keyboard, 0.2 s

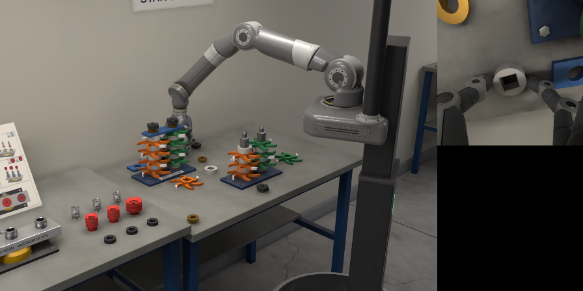R -171 877 2257, -6 100 4, -88 -3 -48, 49, tips 0 -38 176, 30 123 159, 0 34 179, -30 121 160. Base. Camera 903, 0 35 94, 100 -1 0

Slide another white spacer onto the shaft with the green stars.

> x16 thumb 0 5 -1 index 0 -3 2 middle 0 -9 -3 ring 0 -3 3
